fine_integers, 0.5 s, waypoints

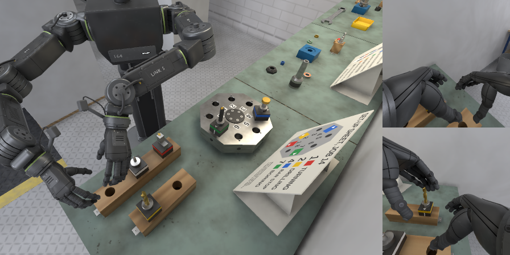R 667 -153 185, -15 54 -83, 96 27 0, 73, tips 13 -4 104, 18 82 105, 4 82 105, -10 82 102, -24 82 89. L 657 -106 237, 15 -54 -83, -96 -27 0, 73, tips 12 3 104, 18 -82 105, 3 -82 105, -10 -82 102, -23 -82 89. Base. Camera 957 52 720, -62 15 -77, 23 97 1
66699,-15298,18538,-15912,-20952,-4893,7307,1273,-373,10436,1761,8166,10547,352,8222,10544,-1033,8209,10188,-2391,8239,8877,65710,-10635,23709,21632,-16325,6604,7268,1226,337,10417,1772,-8187,10531,299,-8194,10483,-1047,-8232,10220,-2342,-8248,8862,0,0,0

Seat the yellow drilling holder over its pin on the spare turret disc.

66768,-15335,18480,-15911,-20950,-4894,7346,1229,-448,10490,1760,8209,10472,353,8195,10477,-1029,8226,10186,-2382,8267,8893,65855,-10699,23669,21636,-16328,6600,7290,1221,352,10413,1777,-8191,10529,295,-8199,10478,-1040,-8293,10203,-2344,-8253,8860,2831,-4963,1659
